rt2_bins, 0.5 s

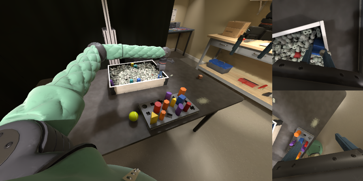R 834 -305 399, 0 0 -100, 0 -100 0, 110. L 901 128 111, 0 0 -100, -98 -21 0, 33. Base. Head 24 42. Camera 141 33 591, 67 30 -68, 41 -91 -1

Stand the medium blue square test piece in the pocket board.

0 128 128 128 128 128 128 0 129 127 157 128 128 128 206 128 128 128 128 128
